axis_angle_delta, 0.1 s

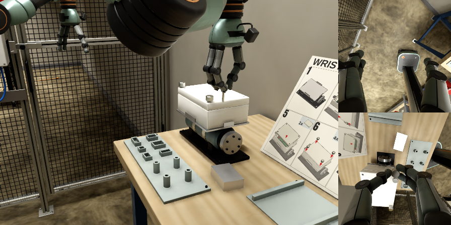R 427 -404 216, 0 1 -100, -93 38 1, 9, tips 0 -14 145, 12 11 146, -12 13 147. L 547 297 242, 0 0 -100, 0 -100 0, 126, tips 0 75 145, 12 -74 147, -12 -74 147. Base. Camera -179 -666 384, 77 54 -34, 57 -82 -1

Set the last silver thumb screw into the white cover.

right position: 3.4 -0.9 0.4; rotation: -0.85 -0.52 0.04 0.7; gripper: 0.0; thumb: 0.0 1.1 -0.4; index: 0.0 -0.8 -0.3; middle: 0.0 -0.9 -0.3
left position: 0.0 0.0 0.0
base: 0.0 0.0 0.0
